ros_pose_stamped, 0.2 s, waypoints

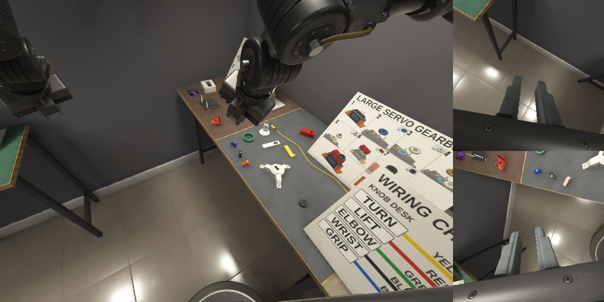R 518 -57 335, 49 18 -85, -53 -72 -45, 21. L 569 431 334, 41 43 -80, 70 -72 -2, 21. Base. Camera 131 -6 629, 67 -5 -74, -7 -100 0
right_pose: {position: {x: 0.5180, y: -0.0572, z: 0.3345}, orientation: {x: -0.903, y: 0.332, z: -0.208, w: 0.175}}
right_gripper: {position: 0.0206}
left_pose: {position: {x: 0.5694, y: 0.4313, z: 0.3340}, orientation: {x: -0.881, y: -0.354, z: -0.285, w: 0.128}}
left_gripper: {position: 0.0205}
base: {forward: 0.0000, left: 0.0000, turn_left: 0.000}

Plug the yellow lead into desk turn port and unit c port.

right_pose: {position: {x: 0.5170, y: -0.0574, z: 0.3349}, orientation: {x: -0.903, y: 0.332, z: -0.209, w: 0.175}}
left_pose: {position: {x: 0.5679, y: 0.4313, z: 0.3347}, orientation: {x: -0.881, y: -0.354, z: -0.286, w: 0.127}}
base: {forward: 0.0451, left: 0.0001, turn_left: 0.002}
